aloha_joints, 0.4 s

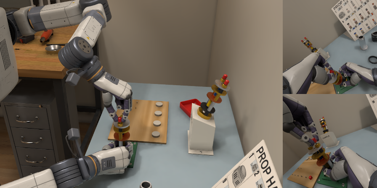R joints 22 50 -41 106 95 -16 27, 539 -107 864, 5 93 -36, 99 -1 12, 8, tips 22 30 124, 17 63 125, 6 43 72, -10 40 65, -21 39 58. L joints 102 2 -98 93 61 -84 95, 538 -118 975, 7 0 -100, -100 0 -7, 0, tips 15 -36 125, 16 -56 126, 6 -44 67, -10 -40 59, -21 -39 54. Torso joints 630. Base. Camera 677 -840 1475, -9 86 -50, 99 11 1
[1.785, 0.028, -1.703, 1.624, 1.065, -1.464, 1.654, 0.00, 0.015, -0.036, 0.125, 0.016, -0.056, 0.126, 0.006, -0.044, 0.067, -0.010, -0.040, 0.059, -0.021, -0.039, 0.054, 0.377, 0.878, -0.716, 1.853, 1.659, -0.273, 0.463, 0.08, 0.022, 0.030, 0.124, 0.017, 0.063, 0.125, 0.006, 0.043, 0.072, -0.010, 0.040, 0.065, -0.021, 0.039, 0.058, 0.630, 0.000, 0.000, 0.000]

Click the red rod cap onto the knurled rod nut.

[1.788, 0.001, -1.712, 1.587, 1.080, -1.483, 1.620, 0.00, 0.019, -0.060, 0.115, 0.020, -0.032, 0.115, 0.006, -0.045, 0.063, -0.010, -0.042, 0.056, -0.021, -0.041, 0.052, 0.379, 0.870, -0.731, 1.834, 1.649, -0.284, 0.464, 0.09, 0.015, 0.030, 0.124, 0.015, 0.063, 0.125, 0.006, 0.043, 0.072, -0.010, 0.040, 0.064, -0.021, 0.039, 0.058, 0.630, 0.000, 0.000, 0.000]
